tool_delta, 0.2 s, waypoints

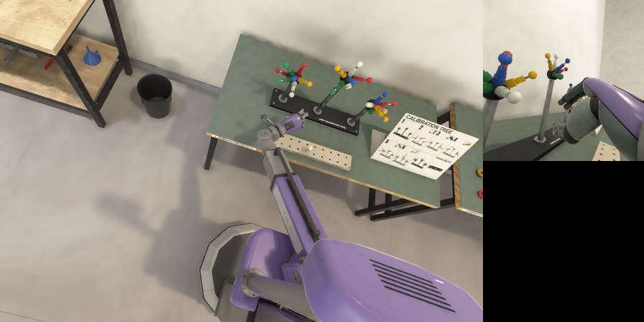R 496 1053 649, 54 48 69, 66 -75 1, 33, tips 15 24 122, 23 72 123, 7 71 123, -8 31 78, -18 32 70. Base. Camera 1960, 19 92 34, 98 -20 0

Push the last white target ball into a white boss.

R478507499514487506501t500499500m500500500r500500499l500500501 B500500500
